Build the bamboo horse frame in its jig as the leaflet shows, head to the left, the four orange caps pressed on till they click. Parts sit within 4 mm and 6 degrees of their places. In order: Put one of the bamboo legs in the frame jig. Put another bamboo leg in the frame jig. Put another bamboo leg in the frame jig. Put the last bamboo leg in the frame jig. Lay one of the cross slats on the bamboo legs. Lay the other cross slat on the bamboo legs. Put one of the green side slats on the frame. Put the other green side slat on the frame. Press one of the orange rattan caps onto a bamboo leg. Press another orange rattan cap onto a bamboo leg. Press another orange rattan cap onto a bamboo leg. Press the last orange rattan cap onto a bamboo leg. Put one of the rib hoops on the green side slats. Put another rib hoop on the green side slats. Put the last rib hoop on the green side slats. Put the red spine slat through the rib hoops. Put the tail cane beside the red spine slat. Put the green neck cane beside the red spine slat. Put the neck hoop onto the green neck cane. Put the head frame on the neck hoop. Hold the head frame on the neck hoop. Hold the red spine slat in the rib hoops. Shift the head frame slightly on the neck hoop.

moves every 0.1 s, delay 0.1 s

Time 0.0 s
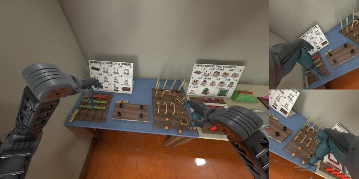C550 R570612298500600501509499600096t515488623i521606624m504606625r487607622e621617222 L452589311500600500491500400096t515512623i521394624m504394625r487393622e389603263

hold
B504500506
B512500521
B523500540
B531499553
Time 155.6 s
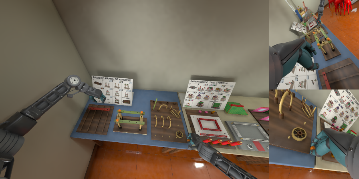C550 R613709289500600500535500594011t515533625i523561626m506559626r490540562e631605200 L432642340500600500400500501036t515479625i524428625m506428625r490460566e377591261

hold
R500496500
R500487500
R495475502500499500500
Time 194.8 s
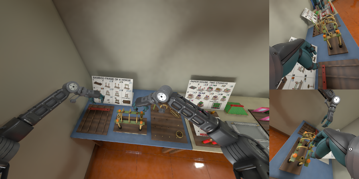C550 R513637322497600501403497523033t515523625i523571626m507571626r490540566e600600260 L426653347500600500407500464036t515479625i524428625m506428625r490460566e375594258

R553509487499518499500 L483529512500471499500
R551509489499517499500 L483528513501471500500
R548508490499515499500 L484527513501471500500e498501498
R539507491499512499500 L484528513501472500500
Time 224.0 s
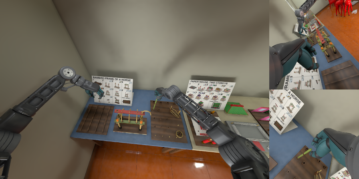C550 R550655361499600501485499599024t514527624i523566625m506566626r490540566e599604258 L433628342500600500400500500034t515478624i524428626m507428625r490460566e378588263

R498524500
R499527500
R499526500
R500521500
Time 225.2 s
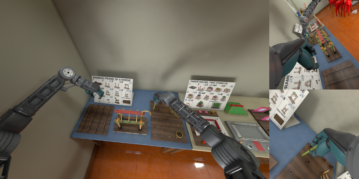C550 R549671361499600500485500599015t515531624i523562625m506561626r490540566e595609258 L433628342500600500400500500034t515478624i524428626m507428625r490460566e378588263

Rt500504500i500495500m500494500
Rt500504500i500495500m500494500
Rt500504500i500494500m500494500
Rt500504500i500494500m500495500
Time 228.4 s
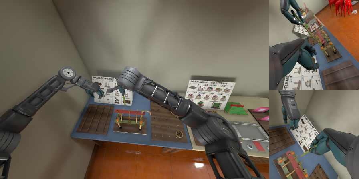C550 R481605336499600500463500593000t516537625i524554626m506551626r490541561e569585275 L433628342500600500400500500034t515478624i524428626m507428625r490460566e378588263

R469485474499497500500
R479502483500498500500
R490515491500499500500t499506498i499496499m500498499
R496514496
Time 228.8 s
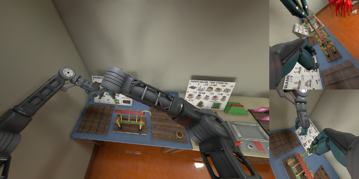C550 R469602326500600499459500591000t516537625i524554626m506551626r490541561e561583276 L433628342500600500400500500034t515478624i524428626m507428625r490460566e378588263

R498508499
R500504500
R500503500
hold
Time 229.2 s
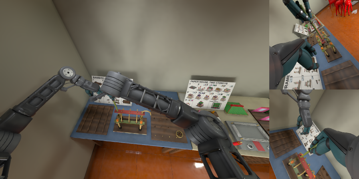C550 R469604326499600499459501591000t515538625i524554626m506552626r490541561e561584276 L433628342500600500400500500034t515478624i524428626m507428625r490460566e378588263

hold
hold
R501500501
R501501503499500502500
R502502505499500503500
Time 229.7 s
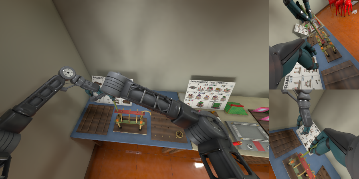C550 R469605326499600499459501591000t515538625i524554626m506552626r490541561e561584276 L433628342500600500400500500034t515478624i524428626m507428625r490460566e378588263

R502503505498500503500
R501503503499500502500
R501504502
R500504501
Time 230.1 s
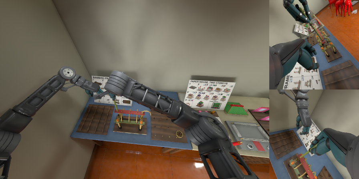C550 R469606328496600497459501591000t515538625i524554626m506552626r490541561e562585276 L433628342500600500400500500034t515478624i524428626m507428625r490460566e378588263

R500504500
R500504500t501506498
R500504500
R500505500
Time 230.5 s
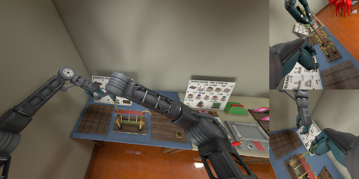C550 R469607328496600497459501591000t515538625i524554626m506552626r490541561e562586276 L433628342500600500400500500034t515478624i524428626m507428625r490460566e378588263

R500505500
R500505500
R500505500
R500506500
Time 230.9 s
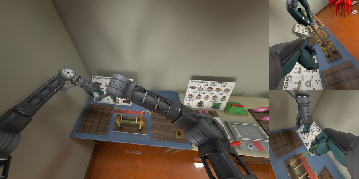C550 R469610328496600497459501591000t516538625i524554626m506552626r490541561e562588275 L433628342500600500400500500034t515478624i524428626m507428625r490460566e378588263

R500506500
R500506499
R500506499
R500506500
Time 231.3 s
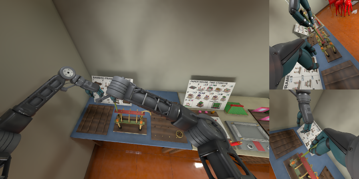C550 R469612328496600497459501591000t516538625i524554626m506552626r490541561e563589275 L433628342500600500400500500034t515478624i524428626m507428625r490460566e378588263

R500506500
R500506500
R500506500
R500505500
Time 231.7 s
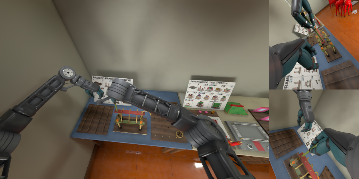C550 R469614328496600497459501591000t516538625i524554626m506552626r490541561e563590275 L433628342500600500400500500034t515478624i524428626m507428625r490460566e378588263

R500505500
R500506500
R500506500
R500506500
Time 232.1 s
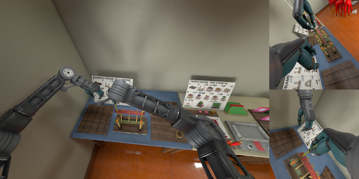C550 R469617328496600497459501591000t516538625i524554626m506552626r490541561e563592274 L433628342500600500400500500034t515478624i524428626m507428625r490460566e378588263

R500506500
R500506500
R500506500
R499506500
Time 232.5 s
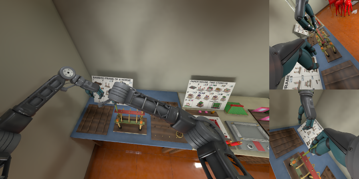C550 R469619328496600497459501591000t516538625i524554626m506552626r490541561e563593274 L433628342500600500400500500034t515478624i524428626m507428625r490460566e378588263

R499506500
R500505500e502500500
R500505500e502499500
R500504500
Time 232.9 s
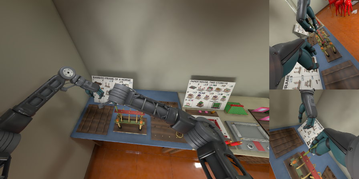C550 R468621326496600497460501591000t516538625i524554626m506552626r490541561e562592272 L432627340500600500400500500034t515478624i524428626m507428625r490460566e377587261

R500503500
R500502500
hold
hold
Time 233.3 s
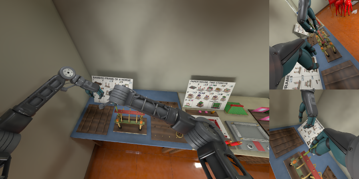C550 R469623328496600497459501591000t516538625i524554626m506552626r490541561e564594274 L433628342500600500400500500034t515478624i524428626m507428625r490460566e378588263

R500500500
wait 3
R499500501
hold
R499500501
hold
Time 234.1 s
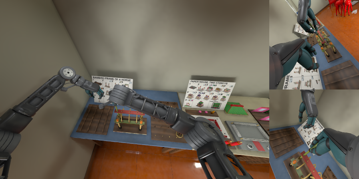C550 R469623328496600497459501591000t516538625i524554626m506552626r490541561e563594274 L433628342500600500400500500034t515478624i524428626m507428625r490460566e378588263

hold
R499500500
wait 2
R501501499500500501500
R502502498501500502500
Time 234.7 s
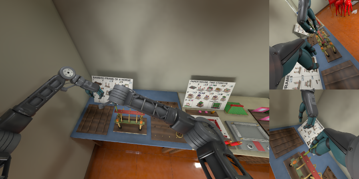C550 R469623328496600497459501591000t516538625i524554626m506552626r490541561e563594274 L433628342500600500400500500034t515478624i524428626m507428625r490460566e378588263

R502503498502500502500
R501504499
R500504499
R500504500
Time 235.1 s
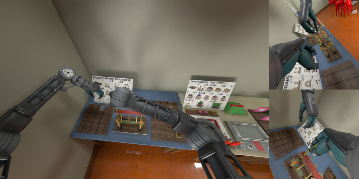C550 R469624328494600499459498591000t516538625i524554626m506552626r490541561e565595273 L433628342500600500400500500034t515478624i524428626m507428625r490460566e378588263

R500504500
R500505500
R500505499
R500506499501500500500
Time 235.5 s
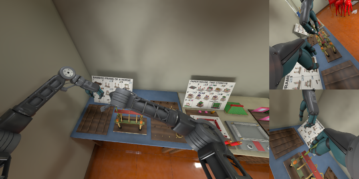C550 R469626327494600499459498591000t516538625i524554626m506552626r490541561e565596273 L433628342500600500400500500034t515478624i524428626m507428625r490460566e378588263

R500506499
R500506498501500500500
R501506499
R501506499
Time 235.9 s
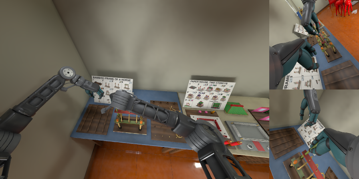C550 R469628327494600500459497591000t516538625i524554626m506552626r490541561e566597273 L433628342500600500400500500034t515478624i524428626m507428625r490460566e378588263

R500505500
R500503500
hold
hold
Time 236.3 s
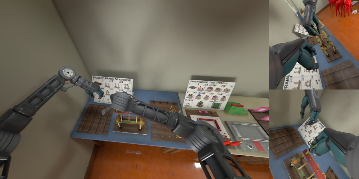C550 R469630327494600501459497591000t516538625i524554626m506552626r490541561e566598272 L433628342500600500400500500034t515478624i524428626m507428625r490460566e378588263

hold
Rt500503499i499498499m500499499 L500493500
R500498500t500501500i500499500m500499500 L500485500
R500491500t500498500i500502500m500502500 L500475500
R500481500t500496500i500504500m500504500 L500471500
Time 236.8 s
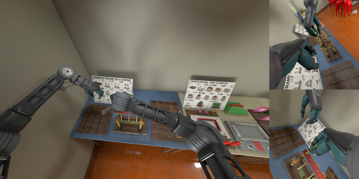C550 R469630327494600500459497591001t515537625i524554626m506552626r490541561e566598272 L433625342500600501400500500034t515478624i524428626m507428625r490460566e378587263

R500466500t500490499i501511499m500514500r500500501 L500473500
R502456500t500487499i501515498m500516499r500499503e499477507 L500480500e501490503
R516460500500499499500t500493499i499510499m500511499r500499504 L500488500
R533476501500498499500t500498500i499504500m500503499 L500492500
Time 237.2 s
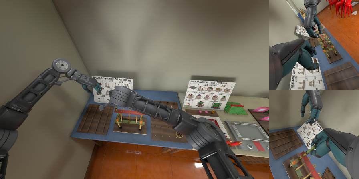C550 R470618327493600501459497591019t516529624i525563625m506563626r490541562e566593274 L433615342500600501400500500034t515478624i524428626m507428625r490460566e378584264

R547500502500498499500t500490500i499511500m500511500
R552517501500497499500t500479500i500521500m500521500r500500501 L501498500
R553526501500497499500i500519500 L500499500
R553527501500497499500
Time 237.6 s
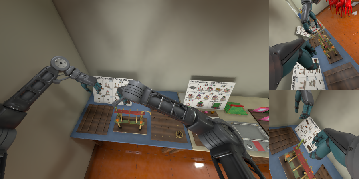C550 R486615327495600501456497590044t515518624i524577625m506577625r490540565e580593271 L433613342500600500400500500034t515478624i524428626m507428625r490460566e378583264

R554527501499497499500m500504500e546510476
R554527500499497499500e544508474
R554527499500497499500e542507471
R553528497500497499500e539506469
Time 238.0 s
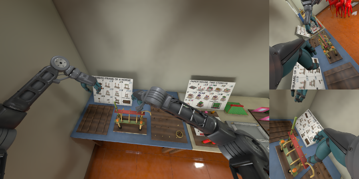C550 R508625327496600501453497588068t515505624i524588625m506589625r490540566e598598262 L433613342500600500400500500034t515478624i524428626m507428625r490460566e378583264

R553528496500497499500
R553528495499497499500
R552527492499497499500
R552527491500497499500
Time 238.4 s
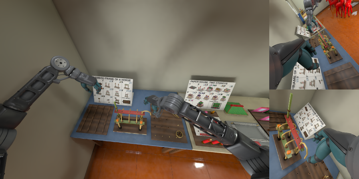C550 R532638325498600501448498586068t515505624i524588625m506589625r490540566e616600245 L433613342500600500400500500034t515478624i524428626m507428625r490460566e378583264

R552527489500497499500
R552528487500497500500
R552527486500497500500
R551527484500497499500
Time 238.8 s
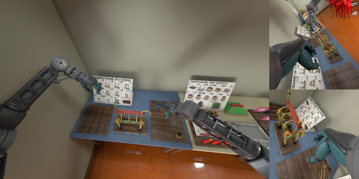C550 R553649321498600501445498583068t515505624i524588625m506589625r490540566e627598230 L433613342500600500400500500034t515478624i524428626m507428625r490460566e378583264

R550527483500497499500
R550528481499496499500
R550528481499496499500
R549529481500497499500
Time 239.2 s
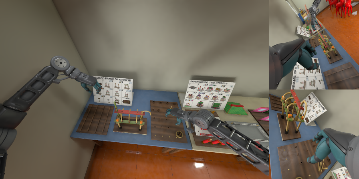C550 R571658314500600502441499581068t515505624i524588625m506589625r490540566e632595220 L433613342500600500400500500034t515478624i524428626m507428625r490460566e378583264

R545533482500497499500
R541538484500497500500e505494486
R533541487
R525543491500499500500
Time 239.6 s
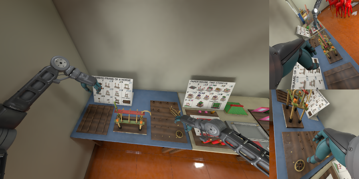C550 R590672307501600502438499578068t515505624i524588625m506589625r490540566e636592212 L433613342500600500400500500034t515478624i524428626m507428625r490460566e378583264

R515546493
R509546495
R505542497
R502537499
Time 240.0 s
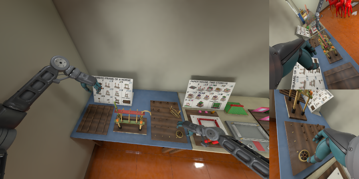C550 R598691304501600501437499578068t515505624i524588625m506589625r490540566e633599213 L433613342500600500400500500034t515478624i524428626m507428625r490460566e378583264

R500526500
R499516500
R500507500
hold
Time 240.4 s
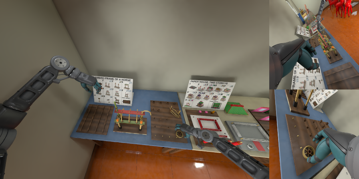C550 R598701304501600502437500578068t515505624i524588625m506589625r490540566e631603214 L433613342500600500400500500034t515478624i524428626m507428625r490460566e378583264

R500501500
hold
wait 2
R501508499
R502515498500500501500
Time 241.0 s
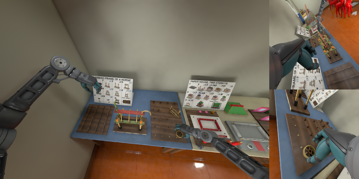C550 R598702304501600502437500578068t515505624i524588625m506589625r490540566e631604214 L433613342500600500400500500034t515478624i524428626m507428625r490460566e378583264

R501519498
R501516500
R500510500
hold
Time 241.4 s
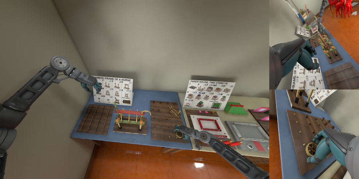C550 R599709304500600501437499578068t515505624i524588625m506589625r490540566e628609215 L433613342500600500400500500034t515478624i524428626m507428625r490460566e378583264

hold
Rt500508500i500495500m500495500
hold
Ri500495500m500495500
Rt499505500i500495500m500495500
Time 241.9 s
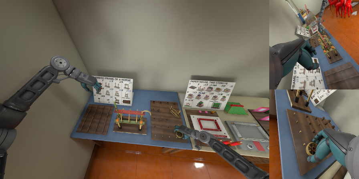C550 R599709303501600502437499578060t516510624i524585625m506585625r490540566e628609215 L433613342500600500400500500034t515478624i524428626m507428625r490460566e378583264

Rt499505500i500495500m500495500
Ri500495500m500495500
Rt500504500i500495500m500495500
Rt500498500i500495500m501500500
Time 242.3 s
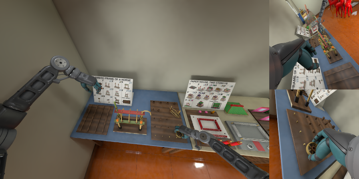C550 R599709303501600502437499578049t515515624i524579625m506580625r490540566e628609215 L433613342500600500400500500034t515478624i524428626m507428625r490460566e378583264

Ri500495500m500501500
Rt500503500i500499500m500499500
Rt501509500i499499500m500496500r500500498
Rr500500497
Ri499498499
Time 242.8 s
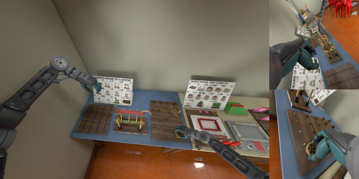C550 R599709303501600502437499578047t515515624i524577626m506579625r490540565e628608215 L433613342500600500400500500034t515478624i524428626m507428625r490460566e378583264

Ri500496499m500496499r500500497
R500496500r500500497
R500487500
R498473501r500501497
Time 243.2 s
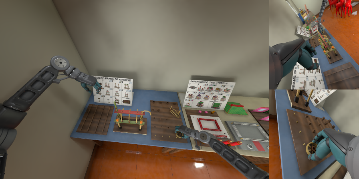C550 R599708303501600502437499578047t515516624i524577625m506579625r490540562e629608215 L433613342500600500400500500034t515478624i524428626m507428625r490460566e378583264

R494460501
R485453501
R474452500e510475497
R463457500499500500500e506482501
